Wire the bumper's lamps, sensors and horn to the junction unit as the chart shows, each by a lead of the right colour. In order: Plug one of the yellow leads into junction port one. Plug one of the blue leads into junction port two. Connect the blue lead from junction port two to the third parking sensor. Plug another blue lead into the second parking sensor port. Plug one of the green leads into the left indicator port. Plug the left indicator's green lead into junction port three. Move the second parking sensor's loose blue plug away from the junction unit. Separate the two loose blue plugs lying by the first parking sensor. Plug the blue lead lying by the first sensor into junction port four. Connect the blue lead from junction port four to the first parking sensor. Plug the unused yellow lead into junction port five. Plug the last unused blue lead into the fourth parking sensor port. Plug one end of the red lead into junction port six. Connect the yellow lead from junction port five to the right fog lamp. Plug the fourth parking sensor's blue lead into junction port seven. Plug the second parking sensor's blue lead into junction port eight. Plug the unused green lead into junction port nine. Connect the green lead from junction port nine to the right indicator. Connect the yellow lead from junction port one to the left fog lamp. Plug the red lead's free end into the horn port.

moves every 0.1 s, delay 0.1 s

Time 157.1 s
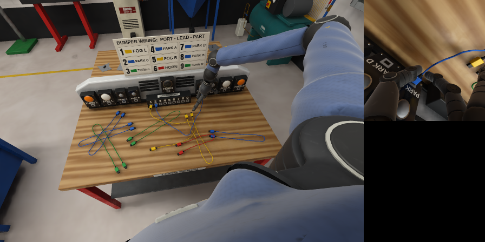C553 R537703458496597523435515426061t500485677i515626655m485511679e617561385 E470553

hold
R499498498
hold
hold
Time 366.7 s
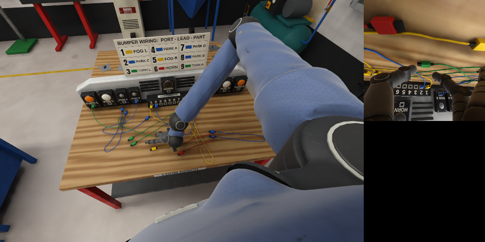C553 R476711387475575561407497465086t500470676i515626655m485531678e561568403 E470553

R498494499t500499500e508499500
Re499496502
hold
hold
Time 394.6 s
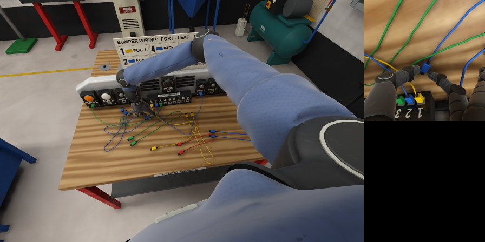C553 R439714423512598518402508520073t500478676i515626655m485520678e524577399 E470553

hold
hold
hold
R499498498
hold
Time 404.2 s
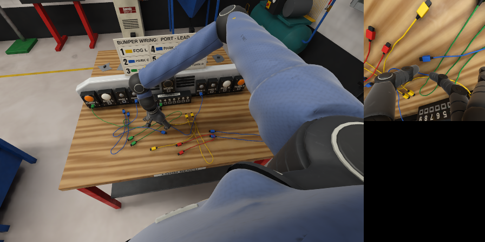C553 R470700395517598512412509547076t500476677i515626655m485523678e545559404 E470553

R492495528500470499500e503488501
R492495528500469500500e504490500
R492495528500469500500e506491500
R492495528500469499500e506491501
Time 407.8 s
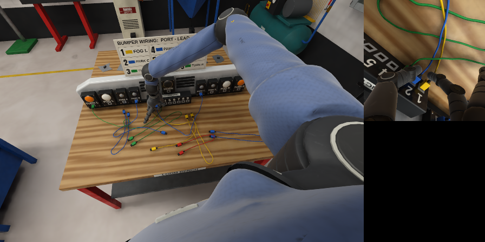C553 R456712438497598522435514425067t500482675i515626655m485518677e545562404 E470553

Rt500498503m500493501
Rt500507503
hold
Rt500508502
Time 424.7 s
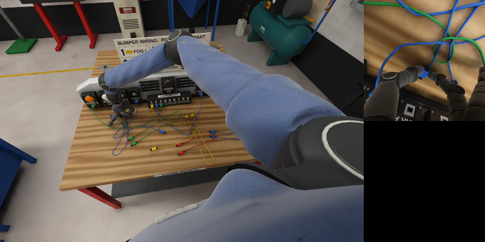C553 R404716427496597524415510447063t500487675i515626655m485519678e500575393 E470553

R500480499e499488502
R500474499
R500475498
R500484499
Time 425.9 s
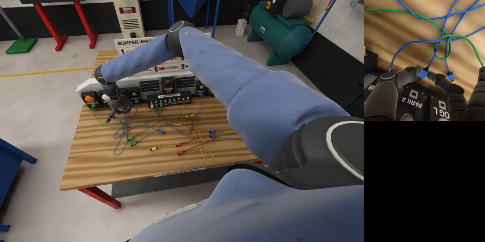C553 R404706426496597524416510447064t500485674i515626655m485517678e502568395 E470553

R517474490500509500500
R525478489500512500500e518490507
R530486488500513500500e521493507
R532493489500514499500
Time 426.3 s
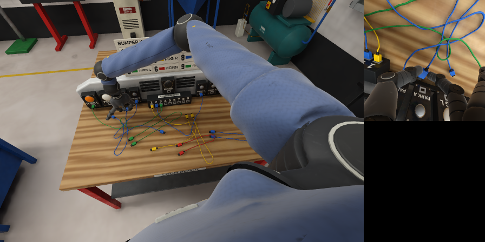C553 R411697423499597524409509459064t500485674i515626655m485517678e510563398 E470553

R534497490499514499500
R535497490499512499500
R540500491500509499500
R542501492500505500500
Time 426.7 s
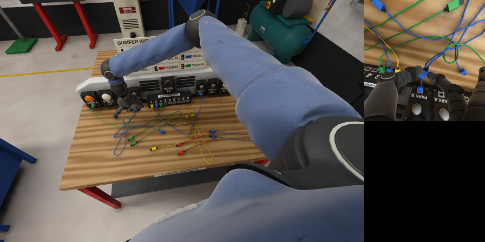C553 R426695419504597524403509477064t500485674i515626655m485517678e520562401 E470553

R543503493500501500500e537501505
R544504494500498499500e536498504
R543505494499496499500e539499503
R541505495499496500500e541500502
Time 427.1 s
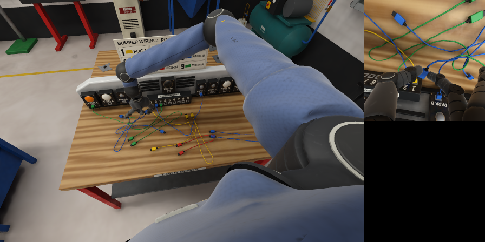C553 R444697416504597524403510480064t500485674i515626655m485517678e536562403 E470553

R537504496500497500500
R529503496500497499500
R515500497
hold
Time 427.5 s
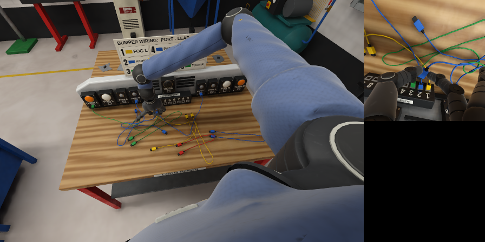C553 R459699415503597524404509475064t500485674i515626655m485517678e551561404 E470553

hold
hold
hold
hold
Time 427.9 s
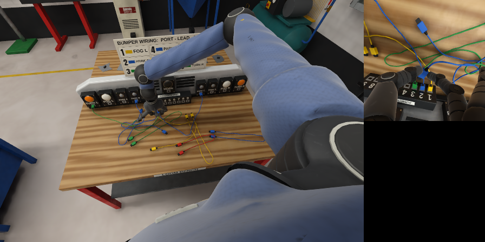C553 R461699415504597524404510474064t500485674i515626655m485517678e552561404 E470553

hold
hold
hold
hold
hold
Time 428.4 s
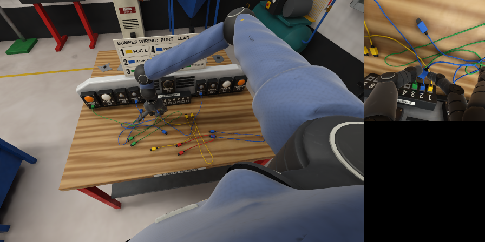C553 R461699415504597524404510474064t500485674i515626655m485517678e552561404 E470553

hold
R508501503500495501500
R516503509500490502500
R527505514499486504500
R533506518499482504500e553498494
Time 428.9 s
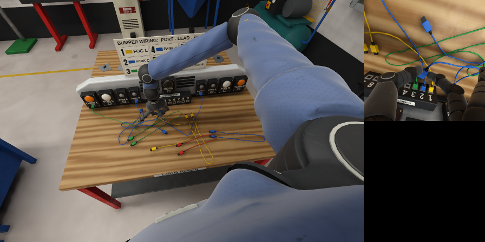C553 R464700417501597524406509467064t500485674i515626655m485517678e558561404 E470553

R535508521499480504500e552498492
R530509522499482504500e546501491
R520512524499487504500e530505493
R509513525499492502500e511506497
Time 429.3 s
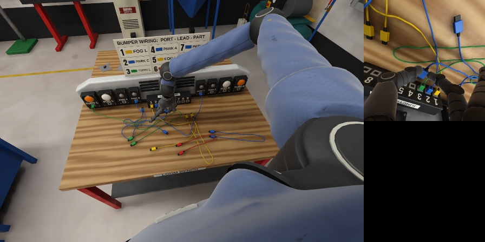C553 R476704426490597520417503444064t500485674i515626655m485517678e577561401 E470553

R501513523500496501500e497508500
R498511520
R499506511
hold
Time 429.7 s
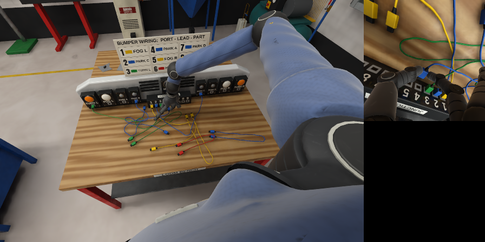C553 R478710436487597518422501438064t500485674i515626655m485517678e578563400 E470553

hold
R500498498
hold
hold
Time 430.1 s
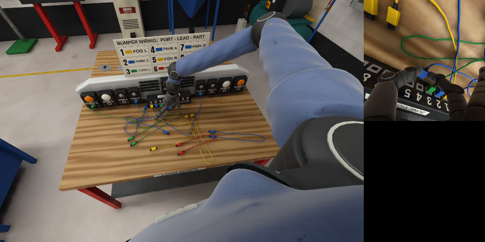C553 R478710437486597519422501438064t500485674i515626655m485517678e578563400 E470553

R499499499
R499499499
hold
hold
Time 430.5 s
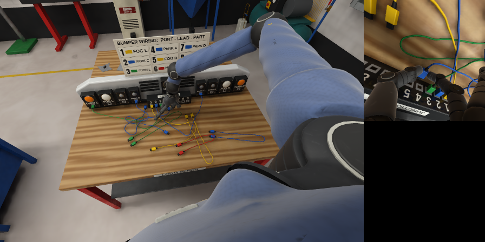C553 R478711437486597519422501438064t500485674i515626655m485517678e578563400 E470553

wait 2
R494498502501500500500
R489497505
R486497507502499500500
R487497507
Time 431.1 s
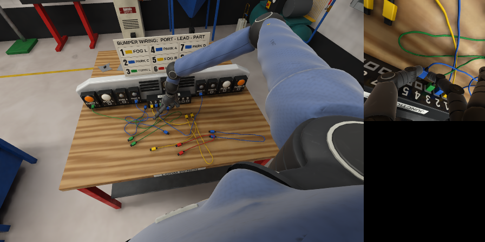C553 R476711438486597519422501438064t500485674i515626655m485517678e576564401 E470553

R491498507
R496498506
R499498503
R500498501501500501500
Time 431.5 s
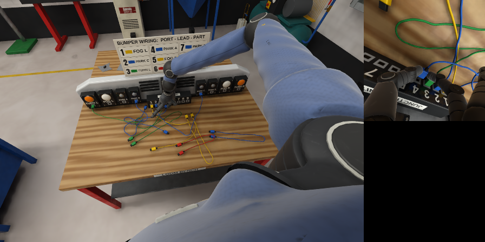C553 R472710442486597520422502437064t500485674i515626655m485517678e572564401 E470553

hold
hold
hold
hold
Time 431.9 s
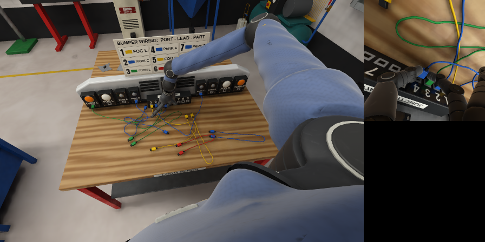C553 R472710442485597521422502437064t500485674i515626655m485517678e573565401 E470553

R500498498
R501498498
hold
hold
hold
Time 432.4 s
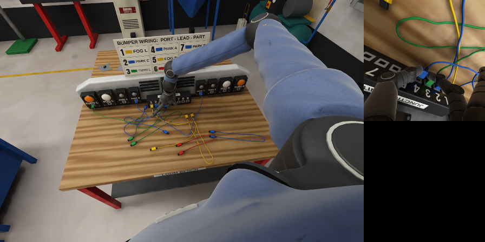C553 R472710442485597521422502437064t500485674i515626655m485517678e573564401 E470553

hold
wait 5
R499498505501498499500
R499498510502496498500
R499498508
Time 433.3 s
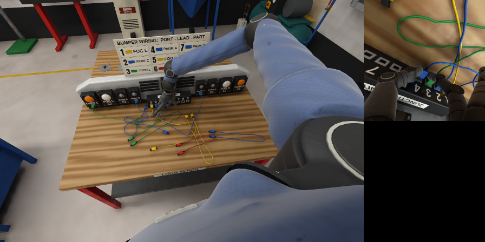C553 R472710444486597521424503436064t500485674i515626655m485517678e573564401 E470553

Rt500499503m500497500
Rt500500504m500494500
Rt500502503m500492500
Rt500502503m500491500
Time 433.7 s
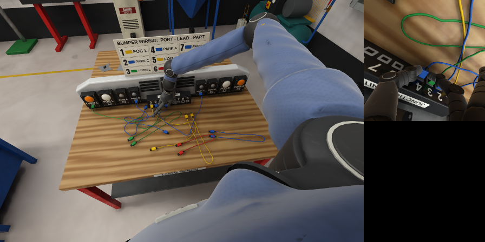C553 R472710445486597522425504434066t500484677i515626655m485517679e572564402 E470553

Rm500490499
Rt500502500m500488497
Rt500503496m500488495
Rt500499496m500491495
Rt500496496m500493496
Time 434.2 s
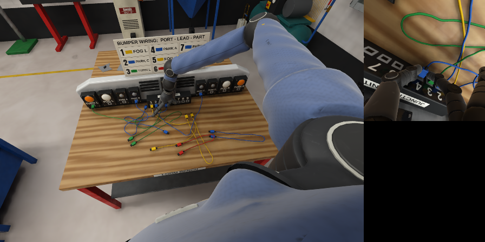C553 R472710445486597522425504434065t500483679i515626655m485515680e572564402 E470553

Rt500499495m500495496
Rt500504496
Rt500509497m500497497
Rt500510501m500498499
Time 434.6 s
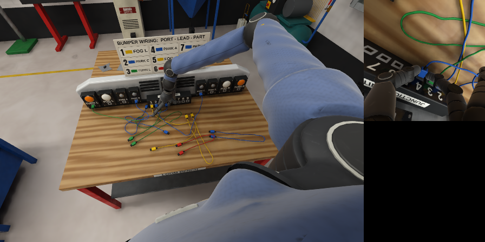C553 R472710445486597522425504434067t500480674i515626655m485513677e572564401 E470553

hold
Rt500502503m500499502
R498498498500500500500t500502503m500496502
R498499498t500501502m500494501
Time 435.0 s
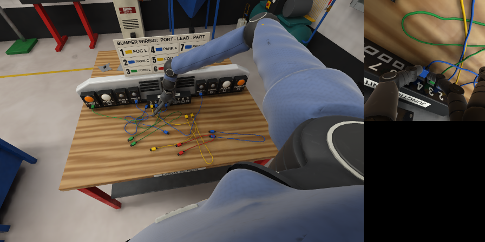C553 R472710446486596522425504435065t500484677i515626655m485517678e572564401 E470553

Rt500503500m500493500
Rt500504496m500492497
R499500500t500505494m500491495
R498500502t500503494m500495496
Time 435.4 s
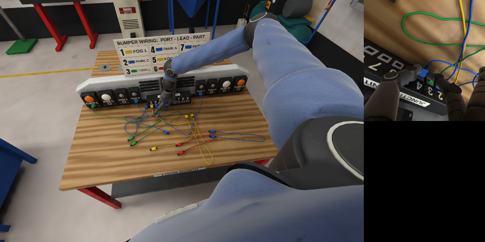C553 R472710445486597522425504434066t500482679i515626655m485515680e572564402 E470553

R498499503t500506493m500497496e494500501
Rt500508494m500496496
Rt500509497m500496497
Rt500509500m500495498
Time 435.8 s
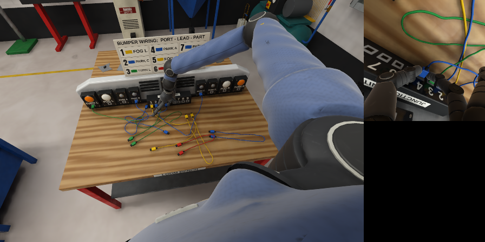C553 R472710446486597522425504434065t500483673i515626655m485516677e571564402 E470553

hold
hold
hold
R498499499
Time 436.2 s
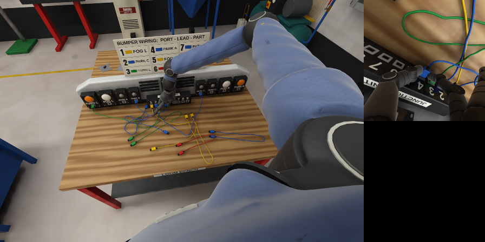C553 R472710446486597522425504434063t500486676i515626655m485518677e571564402 E470553

R499499499
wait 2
Rt500486500m500503500
Rt500488498m500505500
Rt500490497m500507500
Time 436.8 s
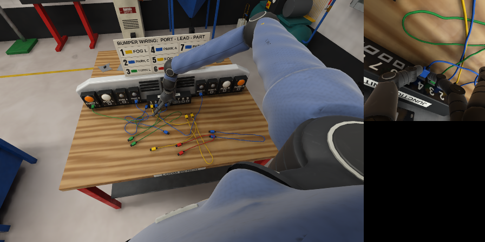C553 R473710446486597522425504435067t500482675i515626655m485518677e571564402 E470553

Rt500487498m500510501
Rt500486500m500512502
Rt500486504m500512504
Rt500491506m500510504
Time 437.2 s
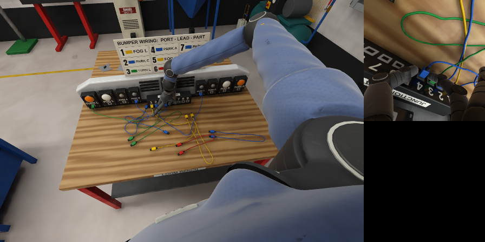C553 R473710446486596523424505435078t500472672i515626655m485520676e571564402 E470553

Rt500499505m500506504
Rt500501503m500504503
Rm500501503
R497500501t500499502m500498501
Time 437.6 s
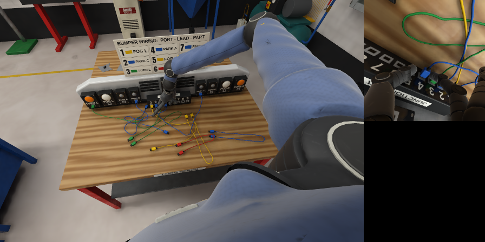C553 R473710446486596523424505435081t500471678i515626655m485523679e571564402 E470553

Rt500498503m500496500
R497499500t500498503m500495498
R498496497t500498502m500496496
R500494493m500499496
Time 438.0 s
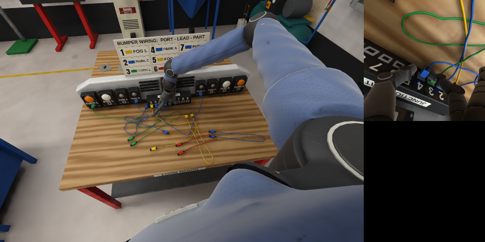C553 R473710446486596523424504435081t500469680i515626655m485519678e571564402 E470553

R501496489499497498500t500499501m500502497
R501500488500495495500m500504499
R500503489500494493500m500503501
R499504491500494493500m500501502
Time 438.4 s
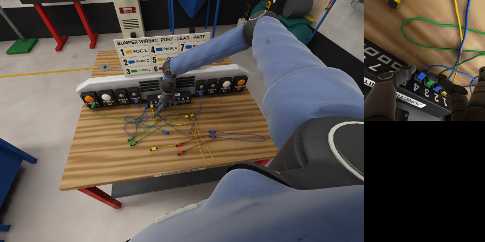C553 R473710442489597522428507431083t500468682i515626655m485520675e571563402 E470553

R499505493500494493500m500500503
R499504495500495493500
R499501496500497496500
hold
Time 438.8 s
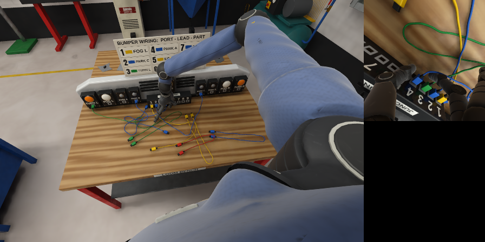C553 R473712440496598521434514426083t500468682i515626655m485521678e564563403 E470553

hold
hold
Rt500515498m500490500
Rt500518496
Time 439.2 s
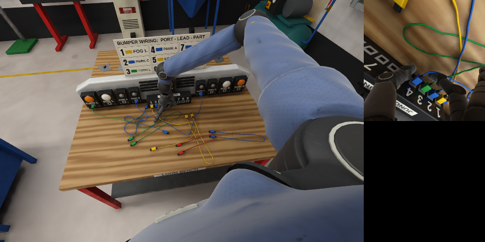C553 R473712440496598521435514426083t500468682i515626655m485520678e563562403 E470553

Rt500517496
Rt500509496
Rt500504498
Rt500502499
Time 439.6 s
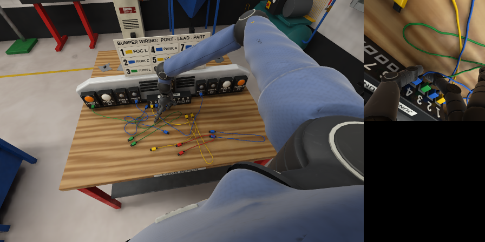C553 R473712440497598521435514426059t500487677i515626655m485511678e563562403 E470553

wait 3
R498498501
R496497503501499499500
R496497508
R497497512500500500500e491500501
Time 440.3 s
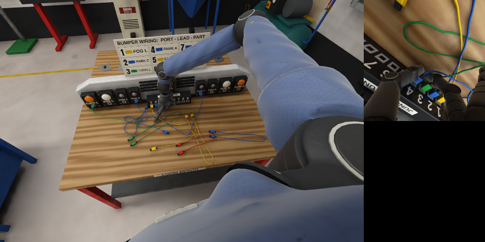C553 R472712440497598521435514425058t500488677i515626655m485511678e562562403 E470553

R497497511t500497501
Rt500493503m500497499
Rt500489504m500495498
Rt500486504m500493497
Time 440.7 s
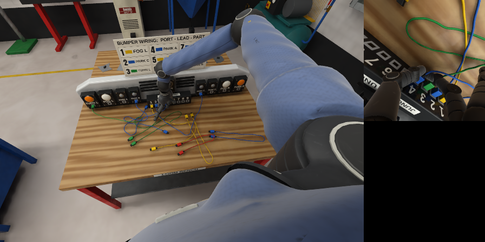C553 R472712443497598521435514425055t500492675i515626655m485513679e560562404 E470553

Rt500484505m500492497
Rt500484504m500492497
R498495503t500486504
R500495496t500488504m500496499
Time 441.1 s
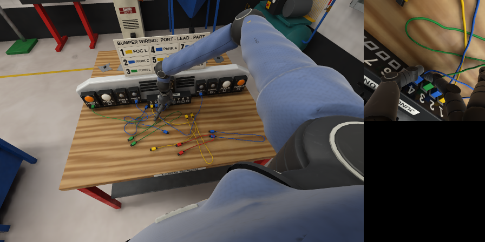C553 R472712443497598521435514425058t500487677i515626655m485509677e559562404 E470553

R500492487t500501501m500497499
R498481484t500510497m500499499
R489473482501501500500t500511496m500502500
R469478476500503501500t500508497m500503501e481495502
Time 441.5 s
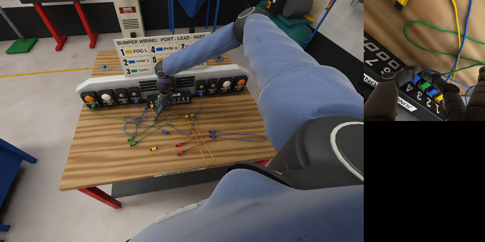C553 R472709439497598521435514425065t500479680i515626655m485507677e562560403 E470553

R452489470500504501500t500504499m500503501e462501503
R441495468500504501500e452506502
R439498467500504501500t500501500e448512499
R440499467500504501500e448512497
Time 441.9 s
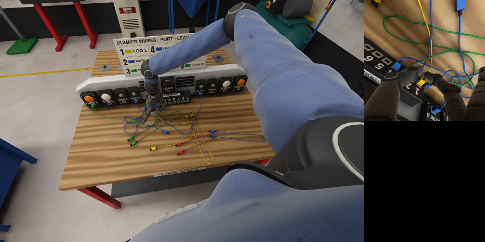C553 R454702428496597522431513429058t500487677i515626655m485510678e549558404 E470553

R441503465500504502500e448514495
R442506466501505502500e446517492
R442507467501504502500e445518489
R445509468501504502500e448519487
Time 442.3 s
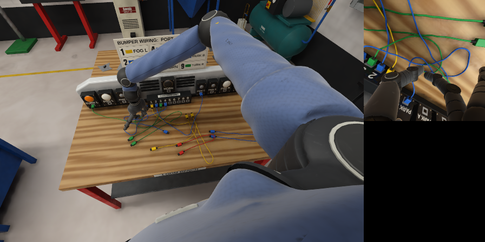C553 R429704414495597523426512433058t500488677i515626655m485510678e527564402 E470553

R454511472500503502500e457519487
R468515481500502501500e470517489
R483518489
R494516496
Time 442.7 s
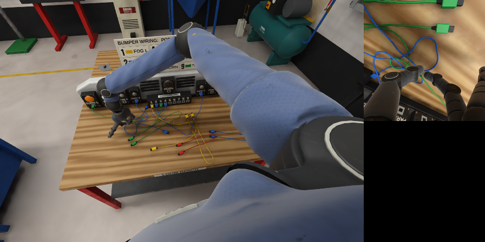C553 R410710403495597523423511437058t500488677i515626655m485510678e509571397 E470553

R499511498501500501500
hold
hold
R500499499
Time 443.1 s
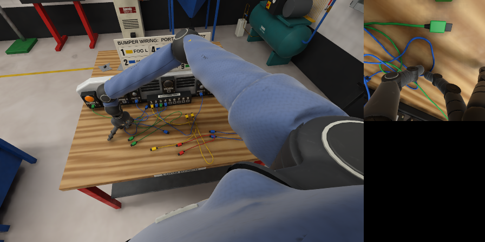C553 R409715402494597524423511438058t500488677i515626655m485510678e506575395 E470553

hold
hold
R499499495
R500500491
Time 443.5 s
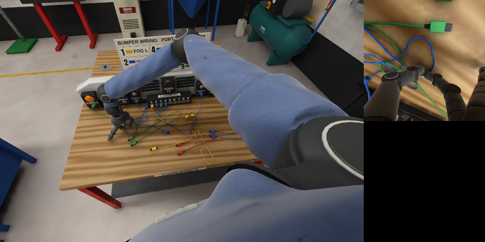C553 R409716403494597524423511437058t500488677i515626655m485510678e506575396 E470553

R500500487
R500500484t500501500
R500500483
R500500484
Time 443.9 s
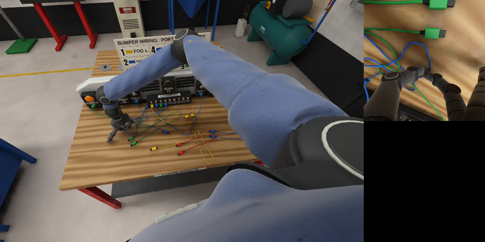C553 R409716398494597524423511437058t500488677i515626655m485510678e506576395 E470553

R500500484
R500500483
R500500484t500499500e496502498
R500500485e495501498
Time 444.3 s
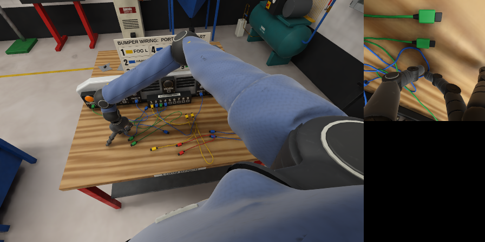C553 R409716392494597524423511437057t500489677i515626655m485510678e505577395 E470553

R500500490t500498500
hold
hold
R495500495
